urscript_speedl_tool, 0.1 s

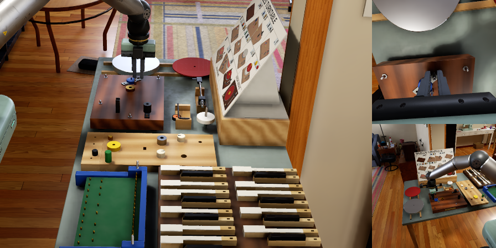R -122 847 1733, 0 100 -1, 100 0 2, 13. Base. Camera 1673, 2 51 86, 100 -5 0

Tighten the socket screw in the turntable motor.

speedl(in_tool([-0.001, 0.001, 0.003, 0.00, 0.00, 0.00]), a=5)
rq_move(225)
set_base([0.000, 0.000, 0.00])
